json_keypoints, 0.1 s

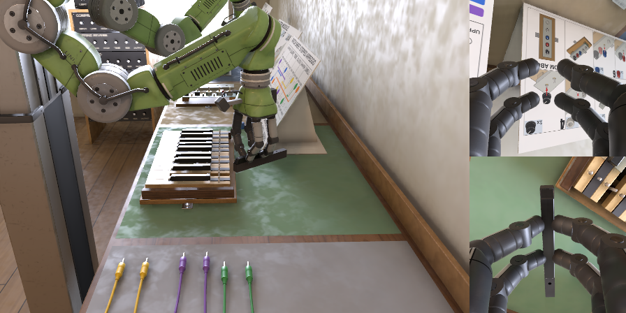R 398 -176 119, 0 -1 -100, -49 87 -1, 4, tips 19 -9 146, 18 11 146, -18 11 146, -18 -9 145. L 482 525 239, 32 42 -85, -44 86 26, 15, tips 19 16 146, 18 -16 146, -18 -16 146, -18 15 146. Base. Camera 290 -983 486, 8 91 -42, 100 -8 0
{"right": {"points": [398.3, -174.8, 239.3, 403.7, -186.4, 119.4, 391.7, -165.3, 119.3], "thumb": [18.5, -9.4, 145.7], "index": [18.4, 10.9, 146.0], "middle": [-18.4, 11.0, 145.5], "ring": [-18.4, -9.4, 145.3]}, "left": {"points": [444.3, 474.7, 340.9, 474.5, 540.2, 243.5, 490.1, 509.9, 234.3], "thumb": [18.6, 15.7, 146.3], "index": [18.4, -15.7, 146.1], "middle": [-18.4, -15.6, 146.5], "ring": [-18.4, 14.9, 146.2]}, "base": [0.0, 0.0, 0.000]}

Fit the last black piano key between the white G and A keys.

{"right": {"points": [348.5, -148.8, 237.7, 348.7, -157.7, 117.6, 342.8, -138.6, 117.8], "thumb": [18.5, 20.3, 127.3], "index": [18.4, -31.1, 115.0], "middle": [-18.4, -28.8, 117.6], "ring": [-18.4, 28.7, 118.3]}, "left": {"points": [444.4, 474.3, 341.0, 474.7, 540.0, 243.6, 490.3, 509.5, 234.4], "thumb": [18.6, 15.0, 146.4], "index": [18.4, -14.9, 146.0], "middle": [-18.4, -15.0, 146.6], "ring": [-18.4, 14.6, 146.3]}}
